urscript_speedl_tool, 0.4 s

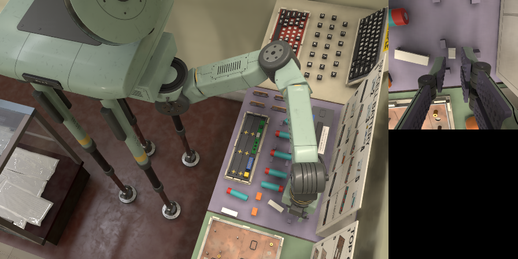R 145 1127 338, 0 100 0, 90 0 -43, 19. Camera 1991, -11 87 47, 99 12 0

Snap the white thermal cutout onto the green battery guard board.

speedl(in_tool([0.005, -0.002, 0.018, -0.02, 0.00, 0.02]), a=5)
rq_move(214)
